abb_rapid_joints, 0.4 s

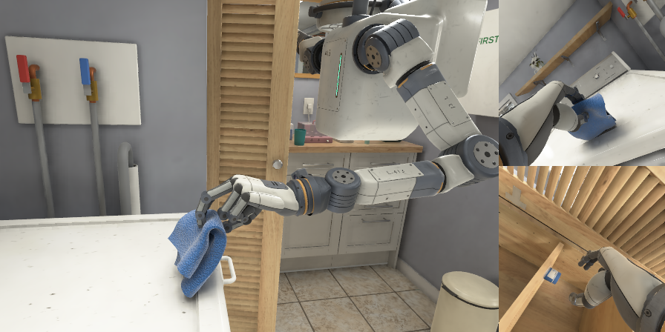R joints -19 121 -48 114 72 69 -75, 399 -345 1170, 99 -3 -12, 3 100 -1, 59, tips 15 10 124, 24 84 126, 6 83 125, -10 40 66, -22 39 59. L joints -29 32 12 110 -35 -2 69, 435 332 1026, 72 2 -70, -70 -2 -72, 12, tips 16 -41 123, 23 -67 124, 7 -67 124, -10 -43 56, -22 -41 51. Torso joints 738. Camera 471 789 1256, -19 -95 -26, -98 19 4
T_ROB_R: MoveAbsJ [-19.0,120.8,-47.9,113.8,72.0,69.1,-74.6], vmax, fine, tool0;
T_ROB_R: g_MoveTo 58.7;
T_ROB_R: Set_thumb [15.1,9.7,124.1];
T_ROB_R: Set_index [24.1,83.6,125.5];
T_ROB_R: Set_middle [6.4,83.4,124.9];
T_ROB_R: Set_ring [-9.6,40.4,65.7];
T_ROB_R: Set_little [-21.6,38.8,59.4];
T_ROB_L: MoveAbsJ [-29.5,31.9,12.4,109.8,-34.6,-2.3,68.9], vmax, fine, tool0;
T_ROB_L: g_MoveTo 11.5;
T_ROB_L: Set_thumb [15.9,-40.7,122.6];
T_ROB_L: Set_index [23.2,-67.3,124.5];
T_ROB_L: Set_middle [6.6,-67.2,123.7];
T_ROB_L: Set_ring [-9.8,-42.6,56.1];
T_ROB_L: Set_little [-21.8,-41.5,50.9];
Set_torso [738.4];

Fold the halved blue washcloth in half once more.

T_ROB_R: MoveAbsJ [-19.1,120.7,-47.8,113.8,72.0,69.0,-74.6], vmax, fine, tool0;
T_ROB_R: g_MoveTo 59.3;
T_ROB_R: Set_thumb [15.2,9.0,124.5];
T_ROB_R: Set_index [24.1,83.5,125.5];
T_ROB_R: Set_middle [6.4,83.5,124.9];
T_ROB_R: Set_ring [-9.7,40.4,65.5];
T_ROB_R: Set_little [-21.3,38.8,58.9];
T_ROB_L: MoveAbsJ [-21.3,64.2,-3.3,114.8,-14.9,-26.0,78.1], vmax, fine, tool0;
T_ROB_L: g_MoveTo 0.5;
T_ROB_L: Set_thumb [16.0,-49.2,119.3];
T_ROB_L: Set_index [22.5,-64.0,123.8];
T_ROB_L: Set_middle [6.4,-64.1,123.0];
T_ROB_L: Set_ring [-9.9,-42.9,55.9];
T_ROB_L: Set_little [-21.5,-41.5,50.9];
